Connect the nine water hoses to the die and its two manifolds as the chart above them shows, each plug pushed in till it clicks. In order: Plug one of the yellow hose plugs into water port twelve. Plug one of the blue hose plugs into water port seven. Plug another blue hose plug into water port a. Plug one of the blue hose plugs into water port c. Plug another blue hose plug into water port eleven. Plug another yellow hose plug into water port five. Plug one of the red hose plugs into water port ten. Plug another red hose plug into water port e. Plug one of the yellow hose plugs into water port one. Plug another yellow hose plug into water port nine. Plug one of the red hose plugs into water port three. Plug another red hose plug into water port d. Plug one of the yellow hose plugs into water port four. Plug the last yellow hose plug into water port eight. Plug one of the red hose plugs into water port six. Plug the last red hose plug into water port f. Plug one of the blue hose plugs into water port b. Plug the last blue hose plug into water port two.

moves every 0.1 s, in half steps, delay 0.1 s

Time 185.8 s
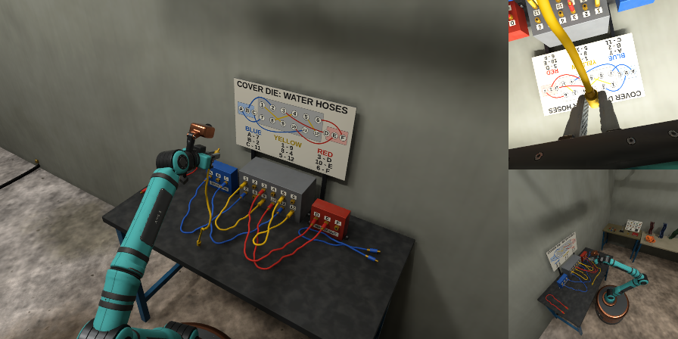C535 R463690548551536578416501555016

hold
R512522511495500504500
R525548520490500508500
R540580530482500512500
R548602536477500516500
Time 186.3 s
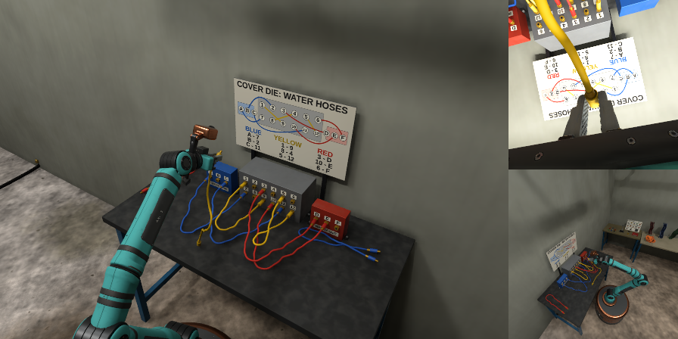C535 R465695550550540577416500554016

R555614540473500518500
R560618544471500517500
R565616547473500515500
R569612548475502515500
R575606549478502514500
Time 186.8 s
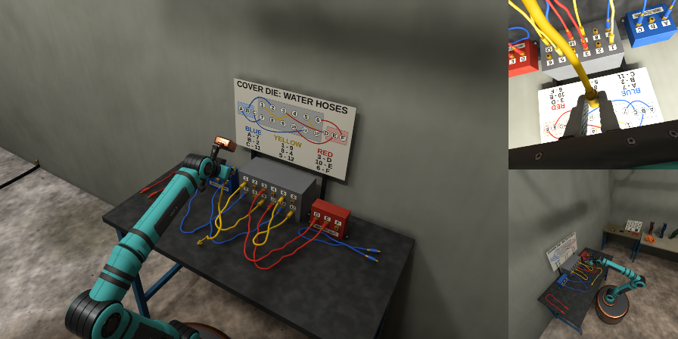C535 R479722560543561567416501554016

R579602552481502514500
R577600553482500512500
R577602553483500510500
R576602552483500510500
R576602552482500512500
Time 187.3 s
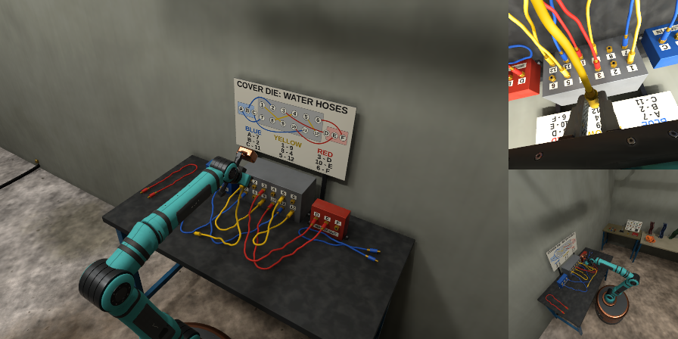C535 R494742571538572558416501554016

R577596550482500512500
R576590548483500510500
R565584543485500507500
R549580534489500505500
R531572526
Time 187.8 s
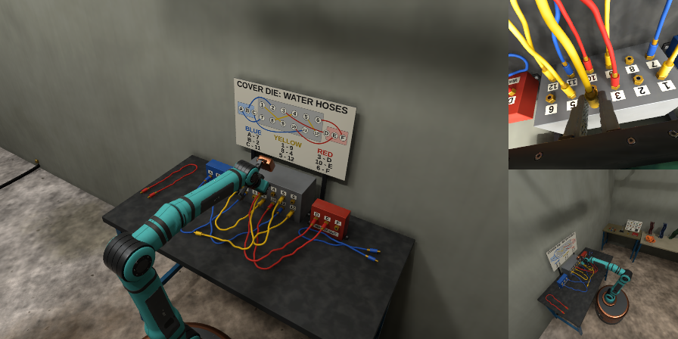C535 R510763582532581549416501554016

R519564518
R508550513
R504538508
R501522506
hold
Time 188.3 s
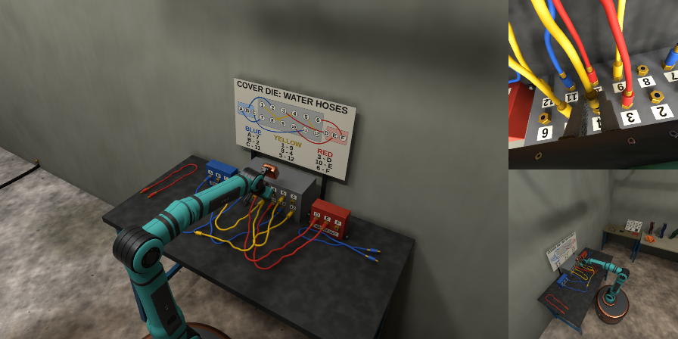C535 R513775585532582547416501554016

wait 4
R498496496
R498494496
hold
hold
hold
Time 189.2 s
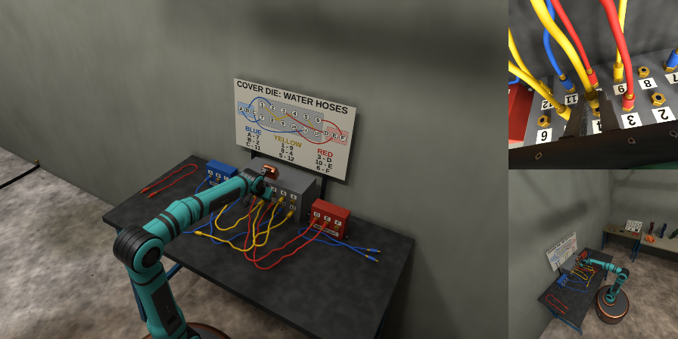C535 R513775586532582548416501554016

R502498504499500502500
R506496509
R508496513
R508496513
R506498512
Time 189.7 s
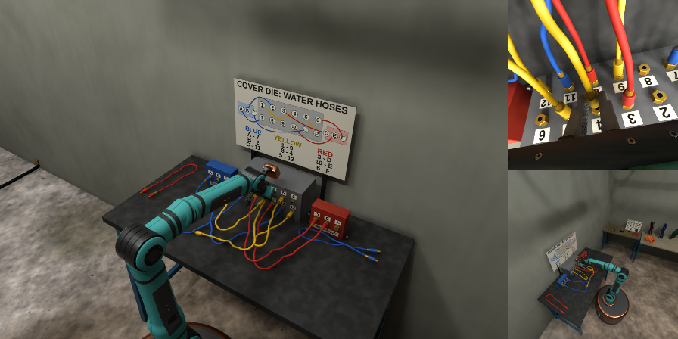C535 R514775587531583547416501554016

R506498512
hold
hold
hold
R503498502
R505498506
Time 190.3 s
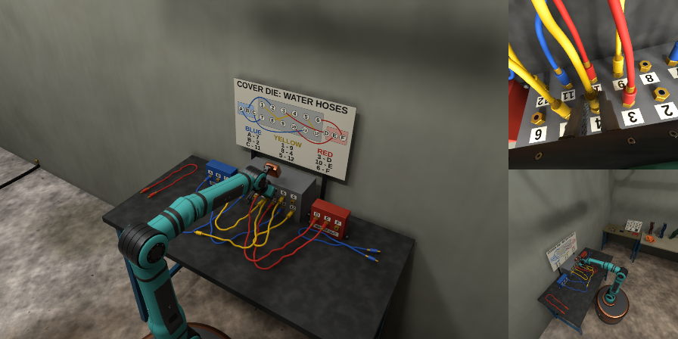C535 R516775589531583547416501554016

R508498510
R508498510
R506498512
R508498513
hold
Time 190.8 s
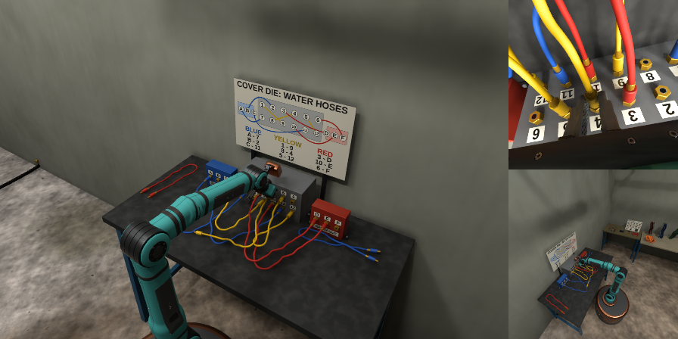C535 R516775590530583547416501554016

hold
hold
hold
R500498500
R498498499503500499519
R498498496
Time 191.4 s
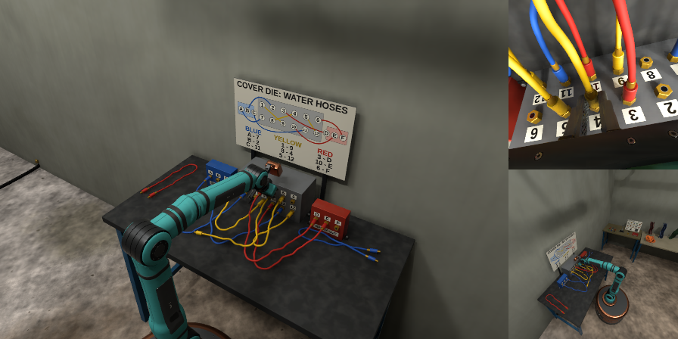C535 R517775591531583547416501554017

R498498496
hold
R498494496
R492478490
R482460480501498498500
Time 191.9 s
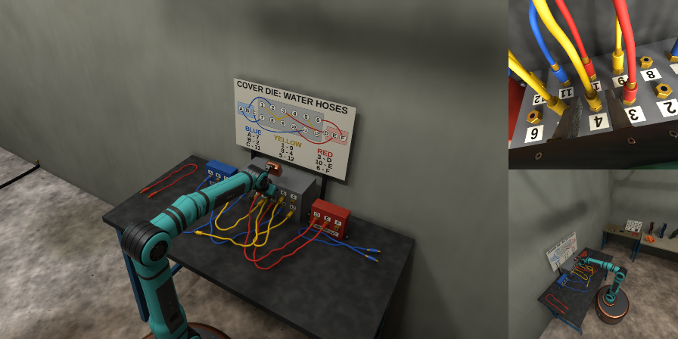C535 R517775591531583547416500554035

R461446466501482498500
R436446456504464498500
R418462453506446499500
R406482453507436497500
R401502456508430498500
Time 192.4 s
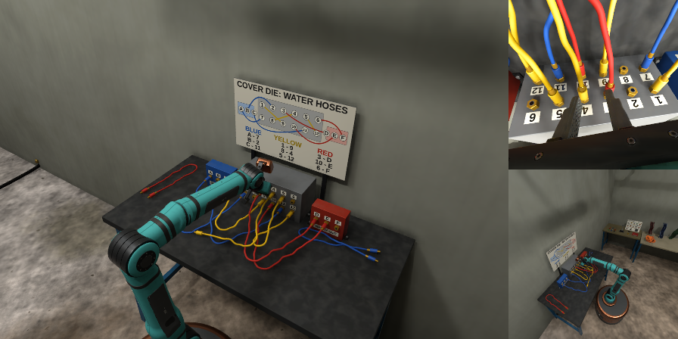C535 R506766584521581554406501535035

R399510457508426498500
R394516456509426501500
R394518454508426503500
R390520451508426503500
R390522451508426503500
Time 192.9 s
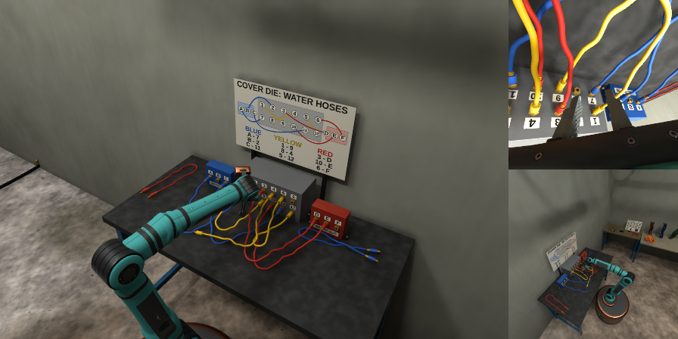C535 R484769575490578562402501482035

R390524451508426506500
R393526451507426507500
R393530451504426508500
R395532452504424508500
R398534451504426508500
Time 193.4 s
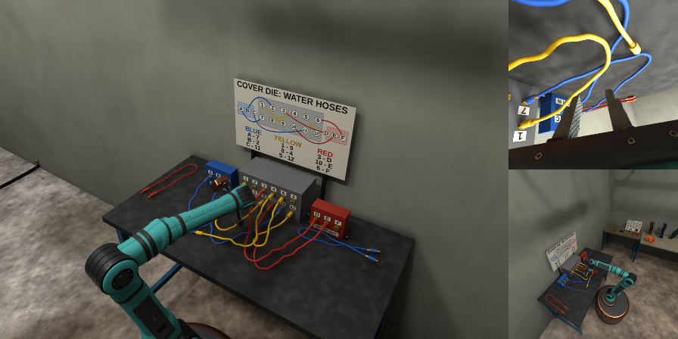C535 R460774565457574552424502435035

R404538453504428508500
R416546457502436508500
R432554465500448507500
R457556475499466504500
R479550485
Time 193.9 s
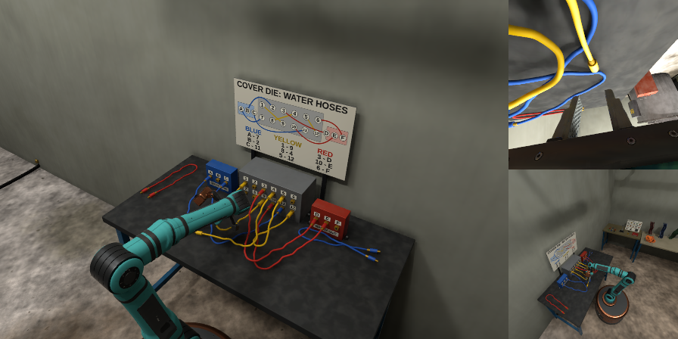C535 R442784556435570528462501408035

R493532493
R498516496499498502500
hold
hold
hold
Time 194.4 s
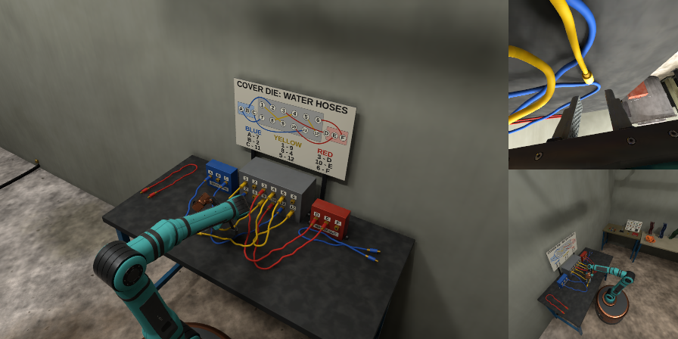C535 R440790555433570524466501406035

R491510503497502493500
R482522509496504488500
R474534513495506482500
R471538514494506481500
R478540511496504485500
R485540507497502491500
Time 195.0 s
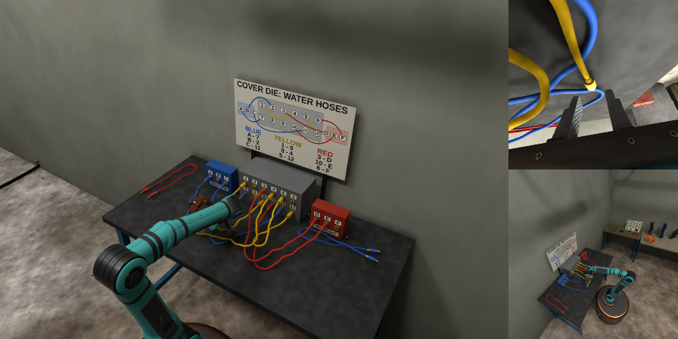C535 R436796558441577524464500407035

R493534503
R498528499
R499516497
hold
hold
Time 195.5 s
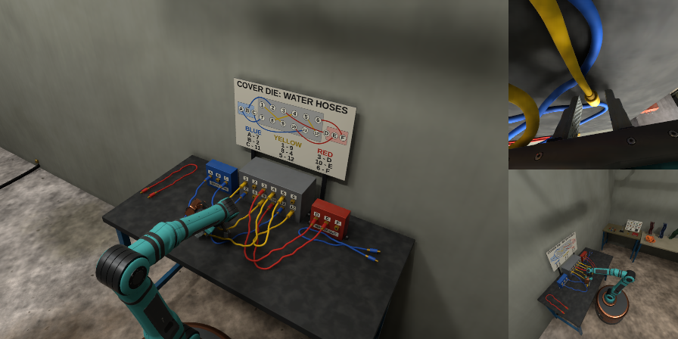C535 R435802558443579523463501407035

R498498499500502500464
hold
hold
R501498498
hold
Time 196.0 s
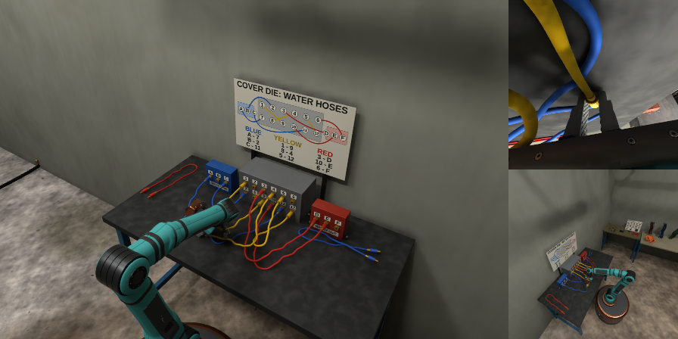C535 R435802558443579524462501407016

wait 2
R499480497
R503460499500502500500
R515438510502516501500
R531430522502532501500
R546434532502548504500
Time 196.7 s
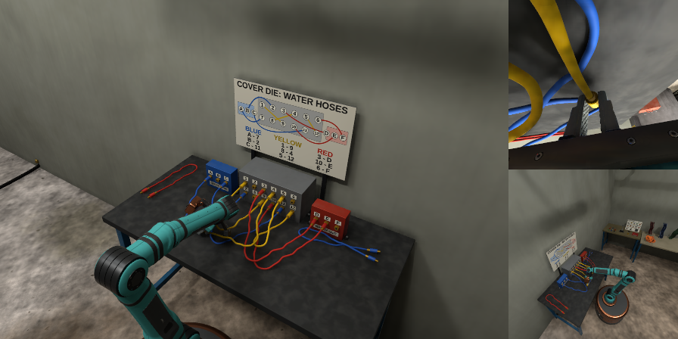C535 R435797559444579525460501408016

R556446539502556504500
R564452541505562503500
R568450542506564502500
R571444542506566502500
R574440541506566502500
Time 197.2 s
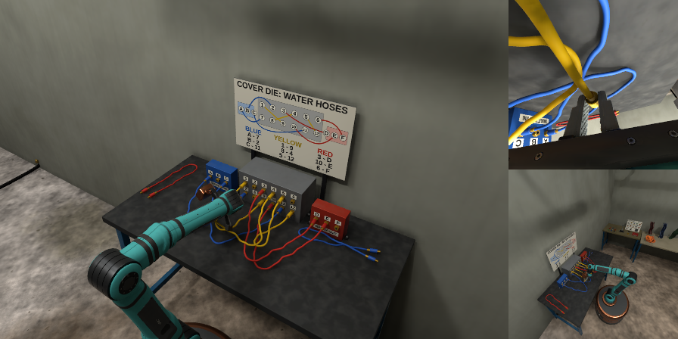C535 R449784568458576549425500434016

R578436542506566502500
R580432543506566502500
R579434544507566500500
R577442543506566499500
R573456545507564497500
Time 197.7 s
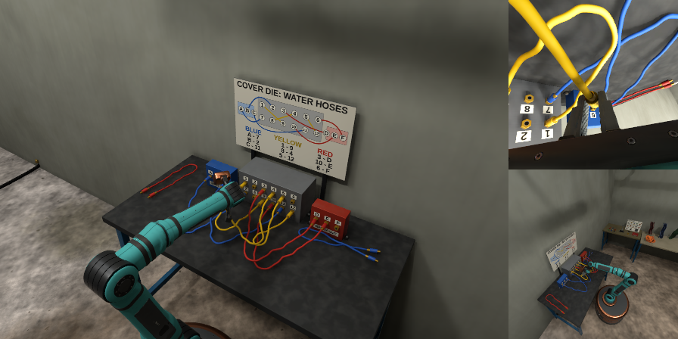C535 R464772577481574564404500472016

R572472547506566499500
R569494552507566497500
R565516554505566496500
R559540555505562496500
R552556555505558496500
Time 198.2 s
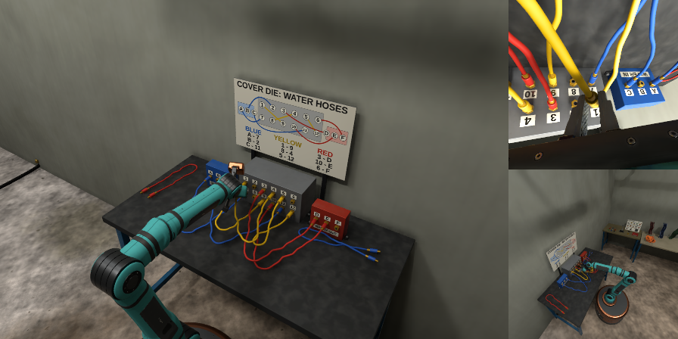C535 R480768587514572568402500520016

R543570551504550498500
R534576545504540498500
R524574536502526497500
R517566524501514498500
R511554515
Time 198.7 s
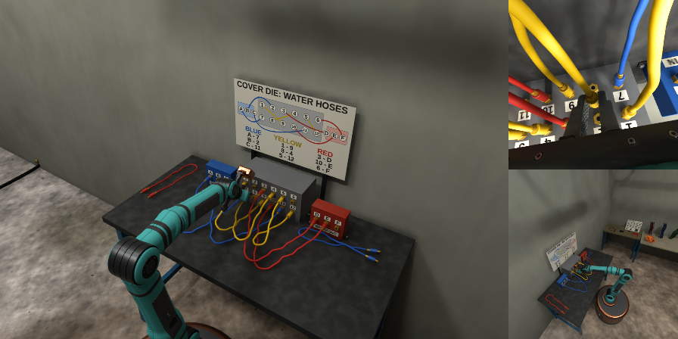C535 R490782597537570561415500552016

R508540510
R504524505
hold
hold
hold
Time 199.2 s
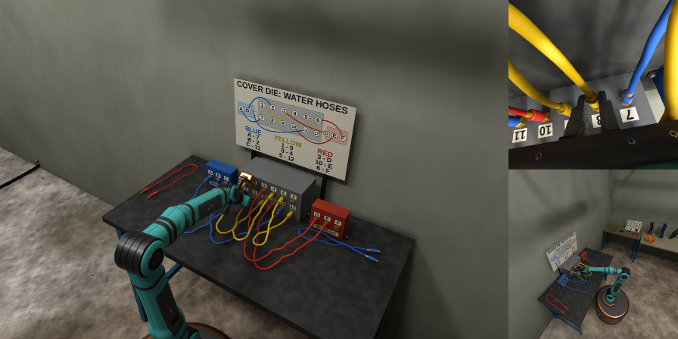C535 R492791600539570560416501554016

hold
R502498501501502498500
R505498506
R506500509
R506498512
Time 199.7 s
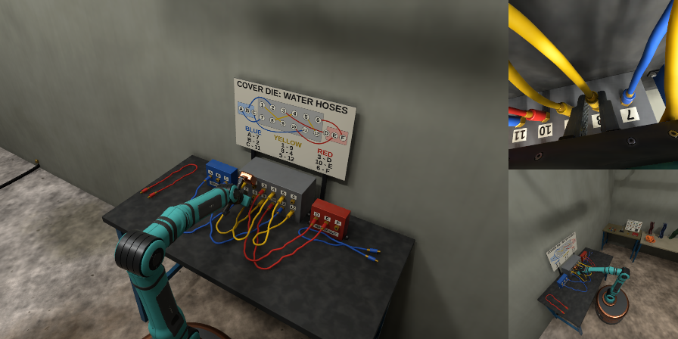C535 R492791601539570560416501554016

R506498512
R508498513
R509498511
R509498511
R509498511
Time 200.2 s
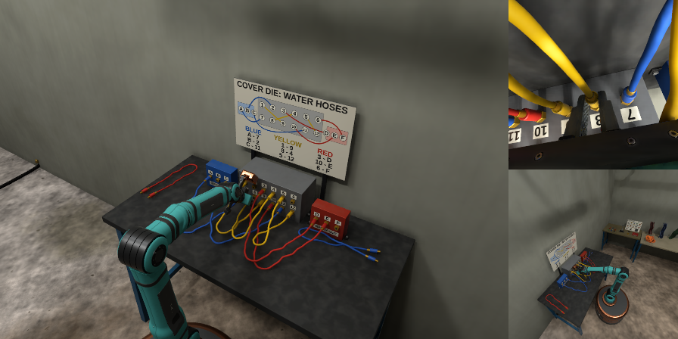C535 R494791603540570560416501555016

R508498513
R510498514
R510498514
R510498517
hold
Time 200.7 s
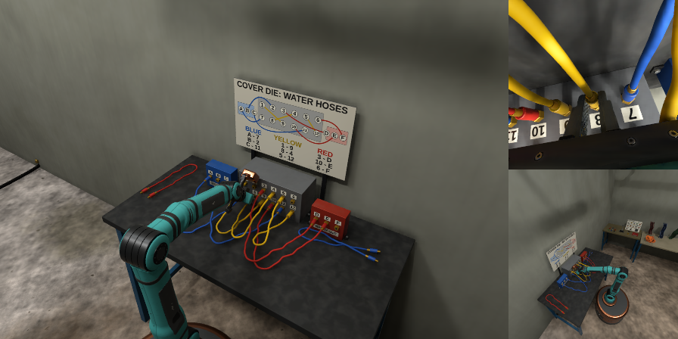C535 R495791605539570559416501554016

hold
hold
R503498502
R499500497503500499519
hold
hold
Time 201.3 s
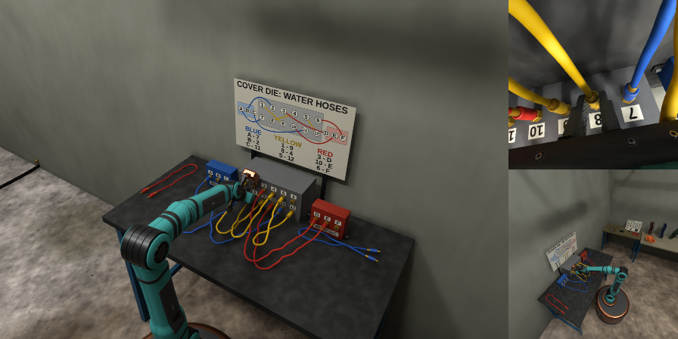C535 R495791606539570560416501554035

hold
R499496497
R495478489
R485456483500496500500
R466424486500480500500
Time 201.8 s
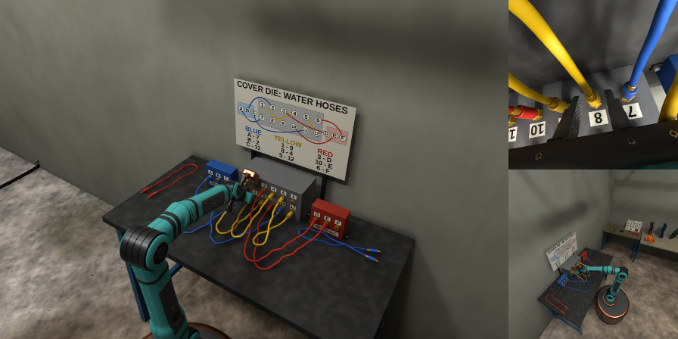C535 R495789605539570560416500554035

R445402496498464499500
R432390511497446501500
R423392524497436501504
R417402533499428502500
R400406536501422503504
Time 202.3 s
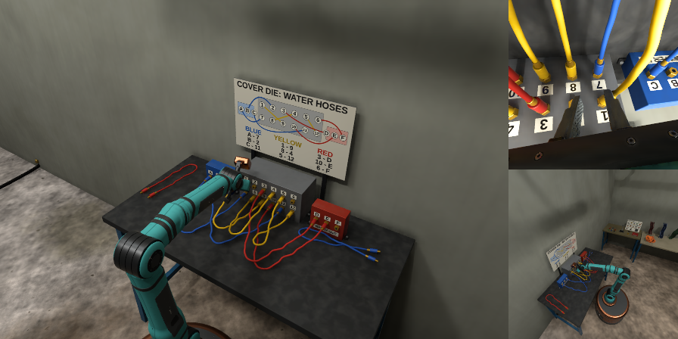C535 R484771606520572566404502526037

R399436535498420503500
R400462533498420503500
R395480530498422503500
R390496526497422501500
R388508522497422501500
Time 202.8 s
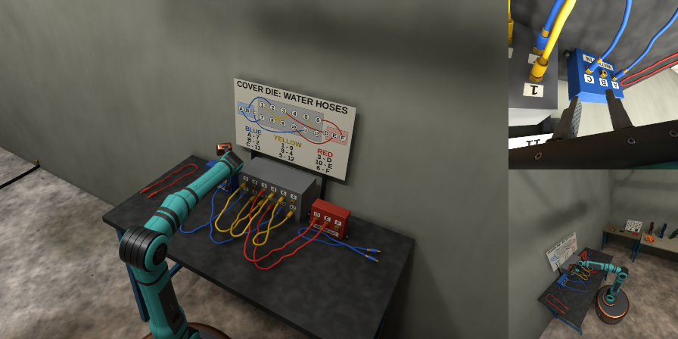C535 R461760613481573565405502470036

R386522521496422499500
R382532520496422499500
R380540519496422499500
R378544518496422499500
R379546517497422498500
